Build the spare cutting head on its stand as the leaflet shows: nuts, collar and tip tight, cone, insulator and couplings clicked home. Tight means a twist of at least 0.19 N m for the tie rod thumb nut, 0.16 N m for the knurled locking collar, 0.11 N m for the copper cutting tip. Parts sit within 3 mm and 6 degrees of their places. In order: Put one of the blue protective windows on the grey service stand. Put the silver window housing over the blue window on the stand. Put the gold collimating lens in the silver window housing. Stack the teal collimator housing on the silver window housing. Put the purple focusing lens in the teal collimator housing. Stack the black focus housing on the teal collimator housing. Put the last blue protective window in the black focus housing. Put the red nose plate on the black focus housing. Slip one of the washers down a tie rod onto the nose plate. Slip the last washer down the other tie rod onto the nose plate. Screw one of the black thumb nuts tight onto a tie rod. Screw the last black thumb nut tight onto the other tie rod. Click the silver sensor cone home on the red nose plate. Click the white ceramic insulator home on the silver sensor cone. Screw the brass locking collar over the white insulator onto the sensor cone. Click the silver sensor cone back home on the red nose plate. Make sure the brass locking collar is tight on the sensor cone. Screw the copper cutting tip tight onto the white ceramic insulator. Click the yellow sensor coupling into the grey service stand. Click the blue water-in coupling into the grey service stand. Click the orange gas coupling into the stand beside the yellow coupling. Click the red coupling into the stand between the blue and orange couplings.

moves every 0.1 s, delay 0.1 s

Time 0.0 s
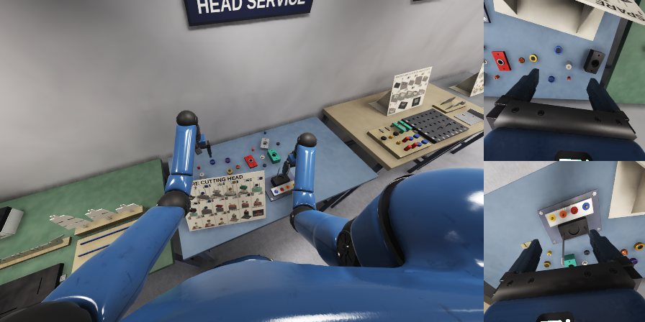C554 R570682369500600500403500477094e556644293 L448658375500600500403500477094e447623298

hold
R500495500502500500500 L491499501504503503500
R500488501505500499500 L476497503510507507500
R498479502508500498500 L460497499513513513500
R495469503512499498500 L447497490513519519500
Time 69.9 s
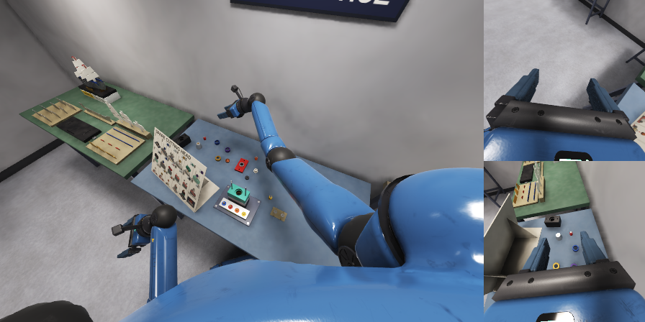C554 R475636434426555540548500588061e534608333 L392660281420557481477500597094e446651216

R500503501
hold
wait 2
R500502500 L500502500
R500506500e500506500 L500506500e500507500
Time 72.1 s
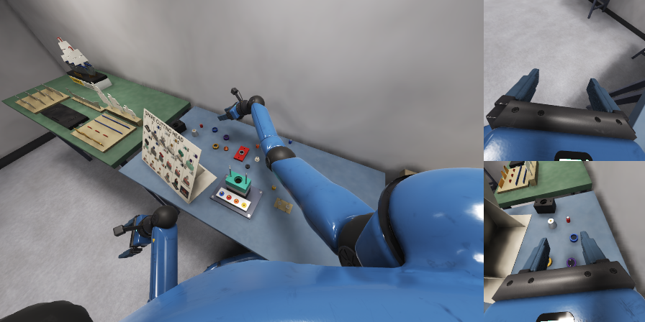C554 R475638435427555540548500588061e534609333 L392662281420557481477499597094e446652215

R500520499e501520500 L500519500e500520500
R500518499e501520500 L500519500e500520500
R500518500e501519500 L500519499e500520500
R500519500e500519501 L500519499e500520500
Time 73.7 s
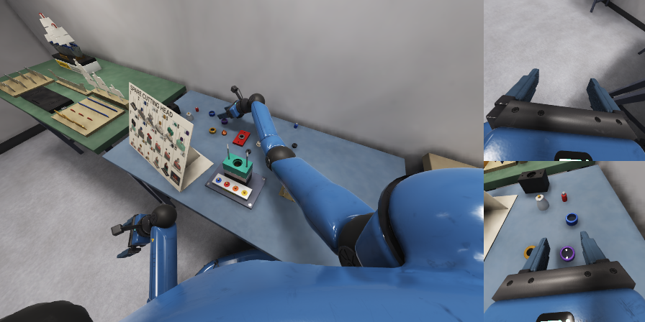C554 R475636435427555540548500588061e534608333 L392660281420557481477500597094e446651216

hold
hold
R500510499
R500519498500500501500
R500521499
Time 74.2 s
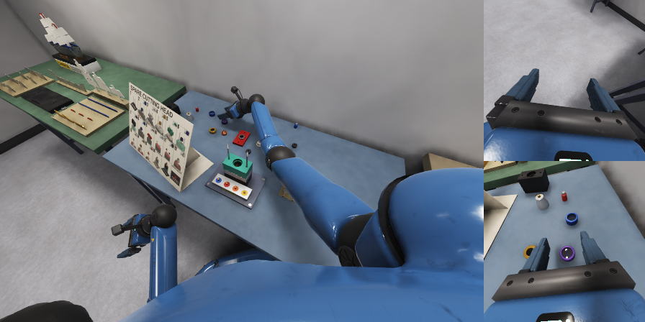C554 R475639434426555540548500588061e534609333 L392660281420557481477500597094e446651216

R501518500500500500460
R500512500500500500460
R500506499500500500460
R500502499
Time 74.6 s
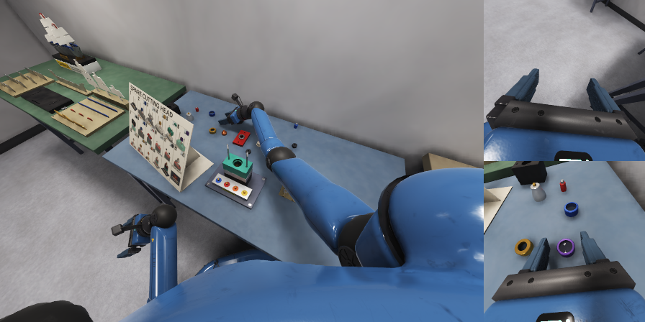C554 R475646434426554540548501588059e534608333 L392660281420557481477500597094e446651216

R500501500500500500460
R500500500500500500462
hold
hold
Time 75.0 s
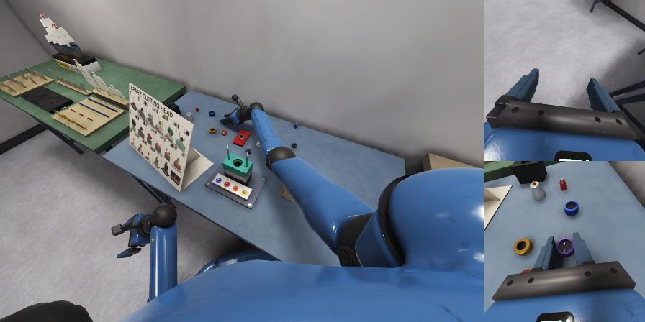C554 R475646434426554540548500588034e534608333 L392660281420557481477500597094e446651216

R500499500 L500499500
R500496500e500495500 L500496500e500495500
R500490500e500490500 L500491500e500490500
R500485500e500485500 L500486500e500485499
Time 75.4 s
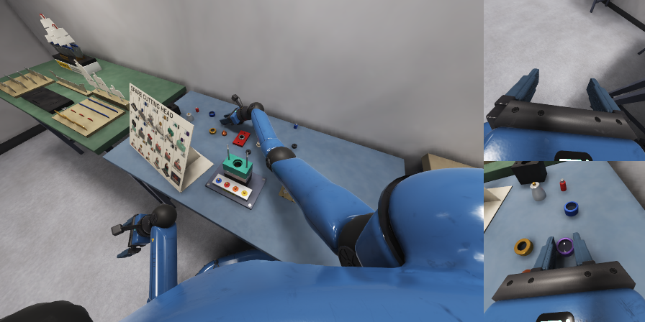C554 R475646434426554540548500588034e534609333 L392660281420557481477500597094e446651216

R500482499e500482500 L500482499e500482499
R500478499e500480500 L500478499e500480500
R500475500e500480500 L500475500e500480501
R500475500e500480500 L500476500e500480502
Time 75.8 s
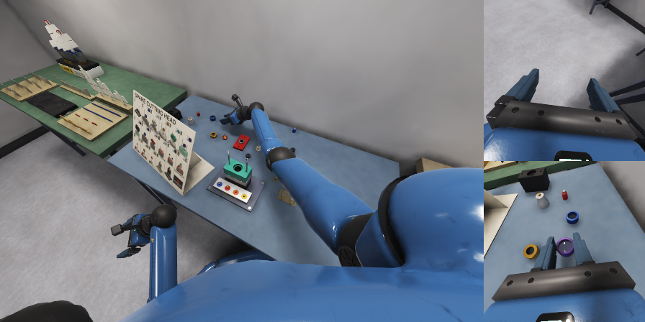C554 R475646434426554540548500588034e534608333 L392659281420557481477500597094e446651216

R500477500e500480500 L500478500e500480501
R500479500e500481500 L500479500e500480500
R500481500e500481500 L500481500e500480500
R500481499e500481500 L500481500e500480500
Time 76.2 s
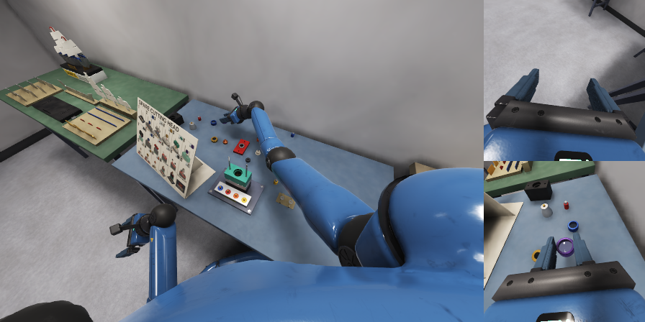C554 R475645434426554540548500588034e534608333 L392659281420557481477499597094e446651216

R500479500e500480500 L500479500e500480500
R500480500e500480500 L500480500e500480500
R500481500e500480500 L500482499e500480499
R500480499e500481500 L500480499e500480499
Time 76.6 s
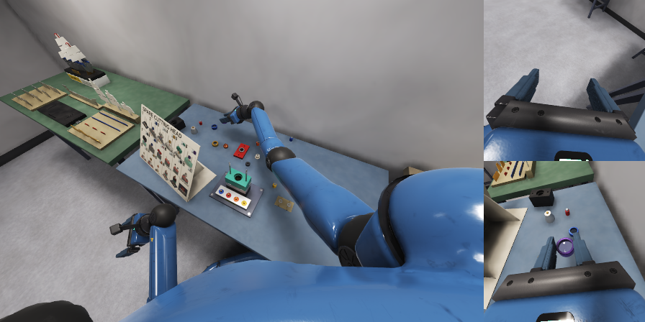C554 R475645434426554540548500588034e534608333 L392659281420557481477500597094e446651216

R500479500e500480500 L500480500e500480500
R500479500e500480500 L500480500e500480500
R500480500e500480500 L500481500e500480500
R500480499e500480500 L500480500e500480500
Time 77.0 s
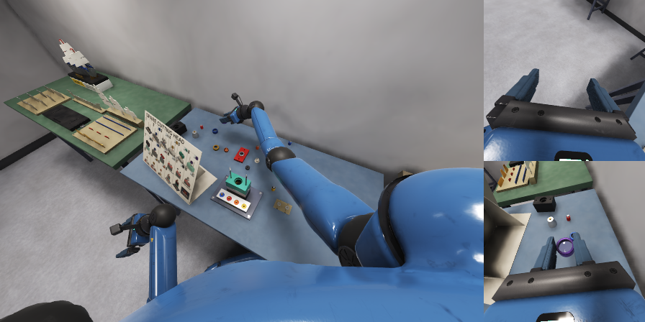C554 R475645434426554540548500588034e534608333 L392659281420557481477500597094e446651216

R500480500e500480500 L500479500e500480500
R501480500e500480500 L500479500e500480500
R501480500e500480500 L500480500e500480499
R500480499e500480500 L501480499e500480499
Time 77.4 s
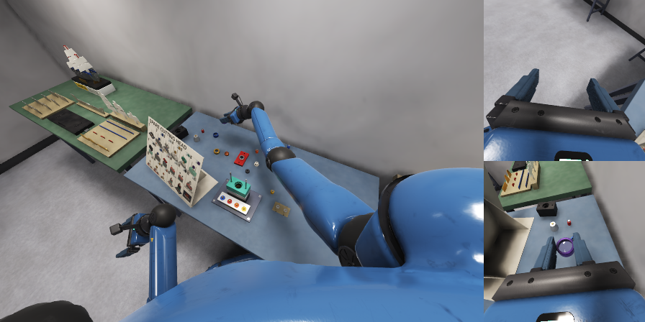C554 R475645434426554540548500588034e534608333 L392659281420557481477499597094e446651216

R500479499e500480500 L501480499e500480499
R500479500e500480500 L500480500e500480500
R500480500e500480500 L500481500e500480500
R500481500e500480500 L500481500e500480500
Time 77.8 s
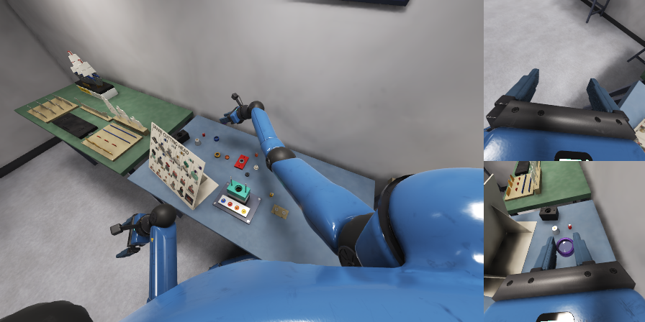C554 R475645434426554540548500588034e534609333 L392659281420557481477500597094e446651216

R500484500e500480500 L500483500e500480499
R500487500e500482500 L500488500e500482498
R500492499e500489500 L500493499e500489498
hold
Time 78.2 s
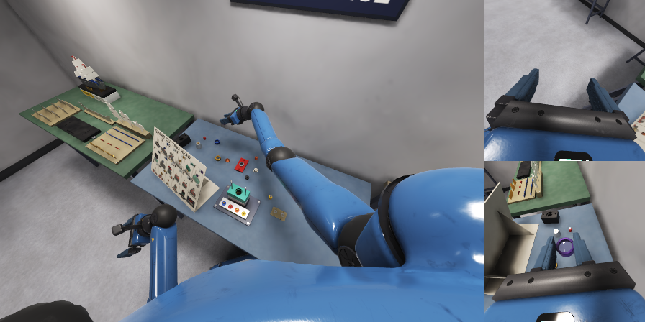C554 R475647434426554540548500588034e534608333 L392661281420557481477499597094e446651216

R500499500
hold
hold
L500499500
R500498499
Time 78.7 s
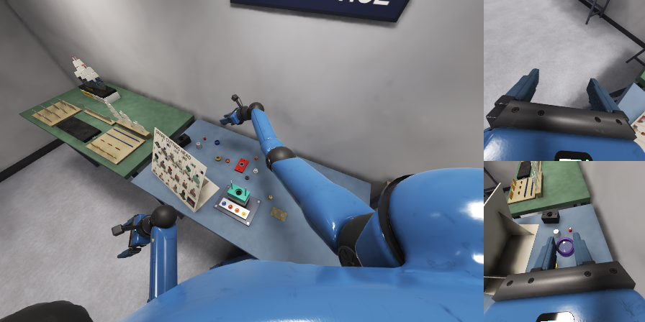C554 R475647434426554540548500588034e534608333 L392661280420557481477500597094e446651215

R501494498
R504491496
R509490492
R513491487
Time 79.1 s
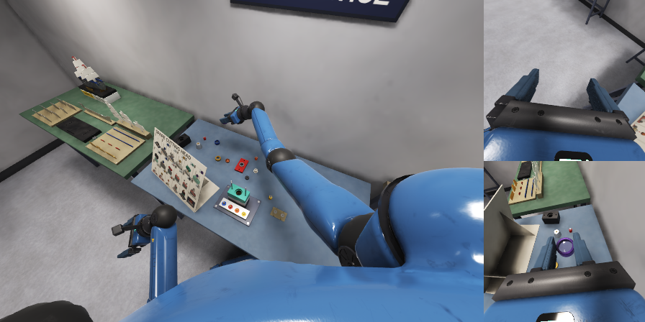C554 R477644432426555540548500588034e535612330 L392661281420557481477500597094e446651215

R518492479
R523494471
R525497464
R525500458
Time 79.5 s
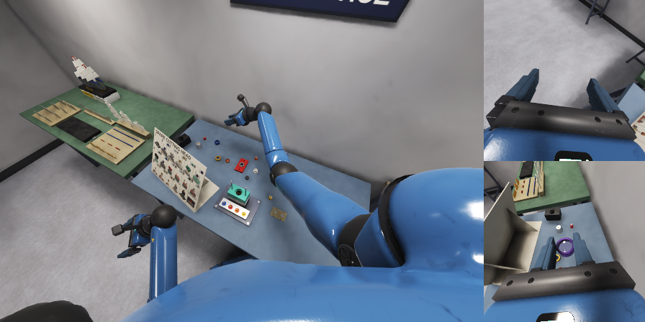C554 R485641422427555540548500588034e541626319 L392661281420557481477500597094e446651215

R525503453
R523506449
R520508447
R517509446
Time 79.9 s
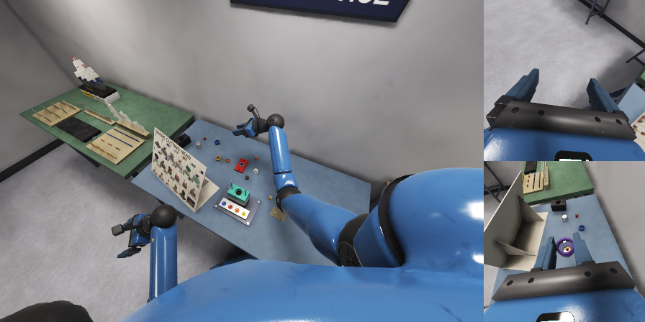C554 R495643401427554541548500588034e546641300 L392660281420557481477500597094e446651216

R513510444
R508511443
R504512444
R501514444
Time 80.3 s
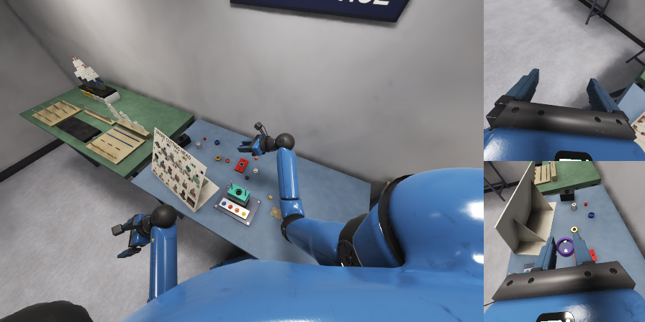C554 R500647376427554540548500588034e548650277 L392660281420557481477500597094e446651216

R497515444
R494516445
R490518448
R489521454
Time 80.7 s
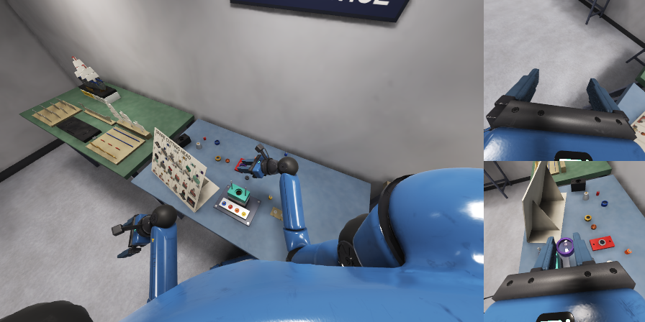C554 R499654352426554540548500588034e550652252 L392660281420557481477500597094e446651216

R491528468
R494533483
R497532494
R499527499
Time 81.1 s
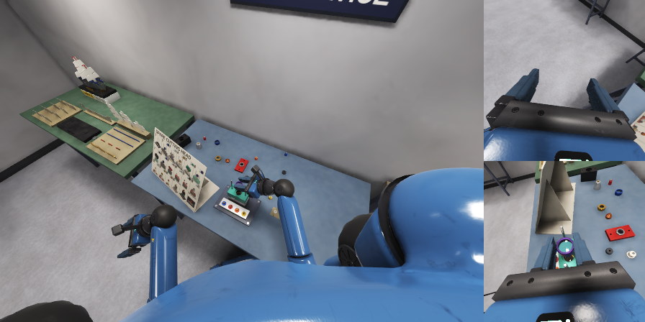C553 R495667340426554540548500588034e553650239 L392660281420557481477499597094e446651216

R500519500
R501511500
R501505500
R500502499
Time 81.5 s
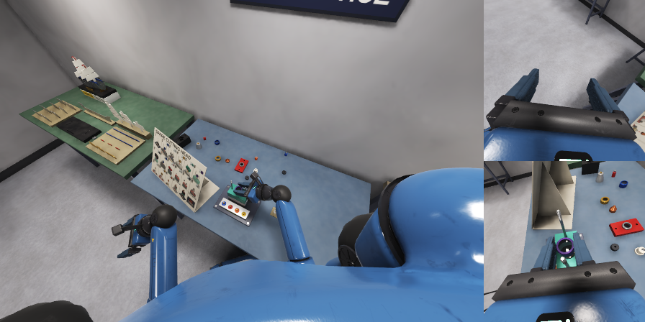C554 R495674340426554540548500588034e553650238 L392660281420557481477500597094e446651216

hold
R500500500
hold
hold
R500500500
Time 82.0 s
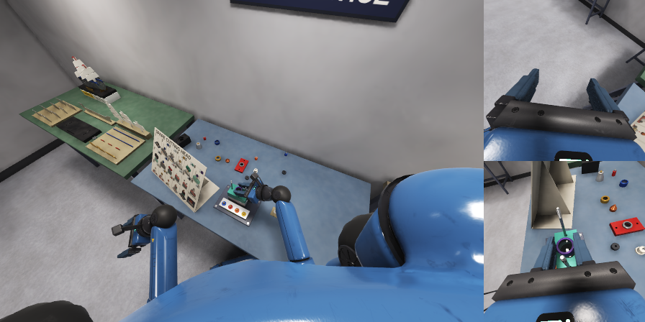C554 R495675340426554540548500588034e553650238 L392660281420557481477500597094e446651216

R500502501
R500504502
R501505502
R501505501
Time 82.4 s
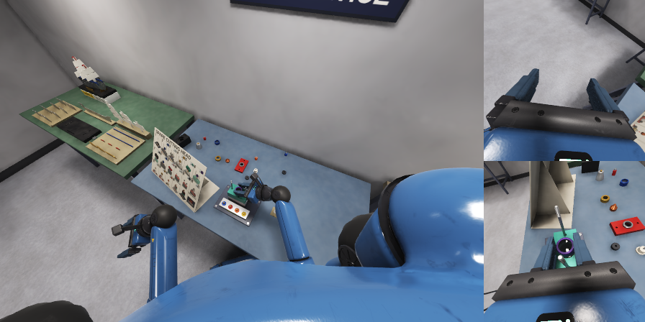C554 R495677340426554540548500588034e553650239 L392660281420557481477500597094e446651216

R500505500
R500504499
hold
R500501500
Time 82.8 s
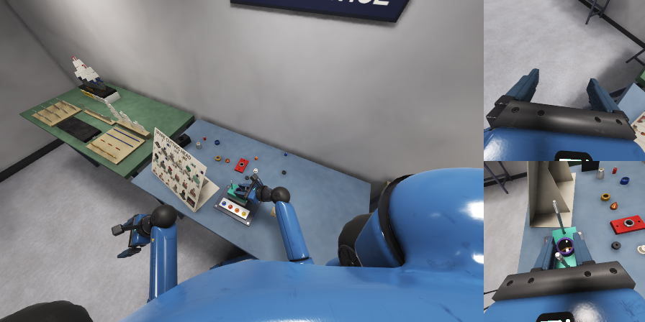C554 R495678340426554540548500588034e553650238 L392660281420557481477500597094e446651216

hold
hold
R500502500
R500504500500500500510
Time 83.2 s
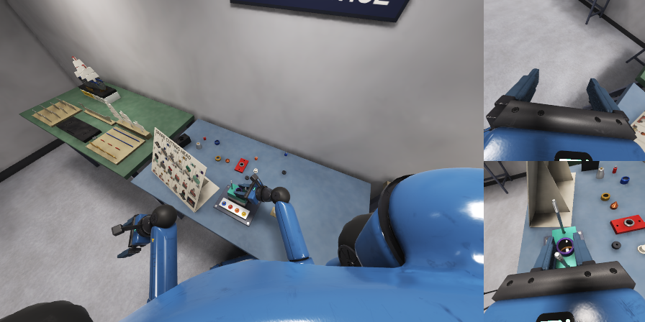C554 R495679340426554540548500588034e553650238 L392660281420557481477500597094e446651216

R500503500
hold
hold
hold
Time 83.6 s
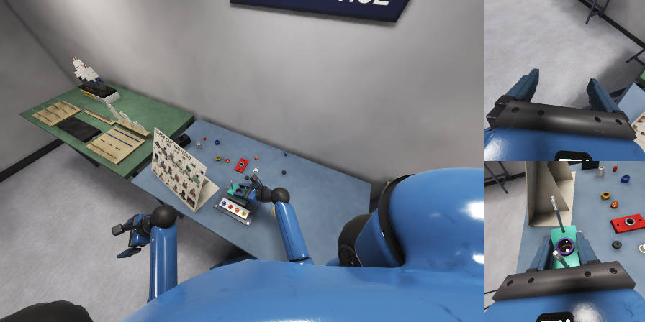C554 R495680340426554540548500588044e553650238 L392660281420557481477500597094e446651216

hold
R505485497 L498492502500501500500
R509469496 L496484506500502500500
R508455499 L491479514500503500500
R506447506 L487475523500505500500
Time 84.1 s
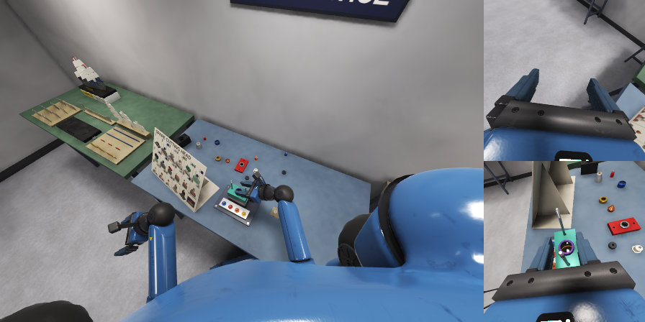C553 R498667340426554540548500588044e552650239 L390655284420557484480500598094e446651220

R505455522 L485471534500507500500
R505472539 L484469544500509500493
R503501548 L487470550500511500500
R501526549 L492471552500512501487
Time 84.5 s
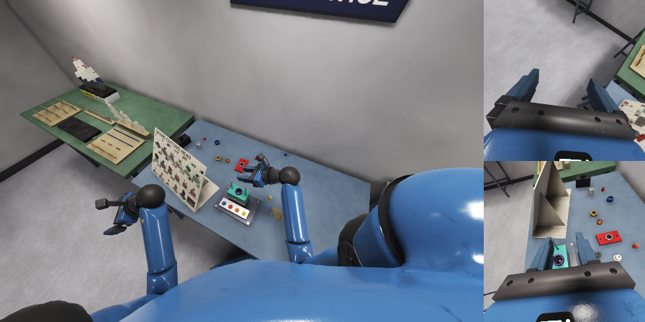C554 R500656354426555540548501588044e550652256 L384641302419558494493500600094e443652240

R500540544501500500500 L499472553500513501500
R500543537 L506473553500513500490
R500538526 L513475551500513500500
R501530516 L519477550501512500500
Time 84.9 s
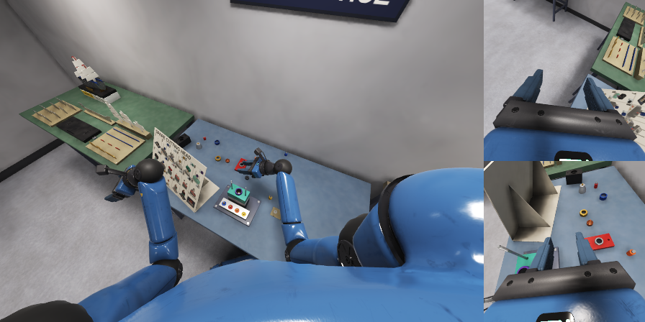C554 R500673370426554539547500588044e549651268 L386630325419558510512501599080e441648259

R501517507 L524481546501510500500
L527486540500509500500
L527492532500507500500
L524497523501505500500
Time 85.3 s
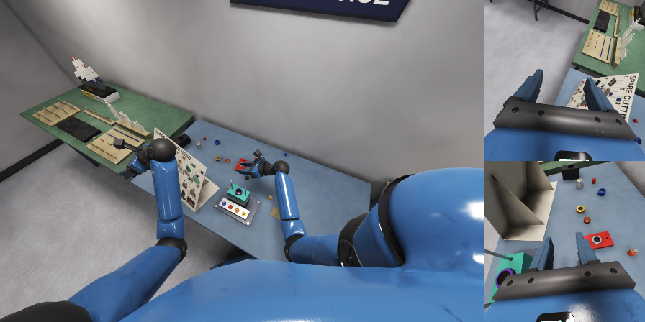C554 R500678372426554540548500588044e549651269 L397623343421557520525500597080e444643272

L517503514501503500500
L510506508500502500500
L504505503
hold
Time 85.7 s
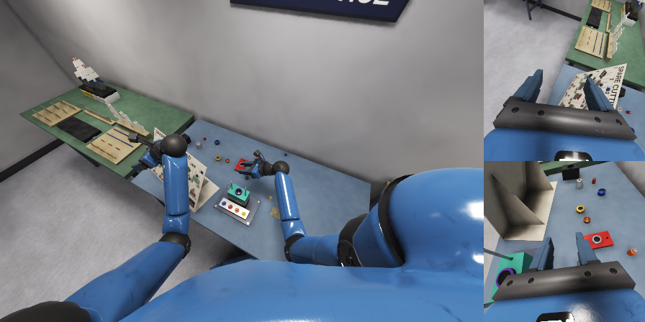C554 R500678372426554540548500588044e549651269 L403625348421557523528500596080e446642273

L500501500
R500500500
hold
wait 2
B500502496
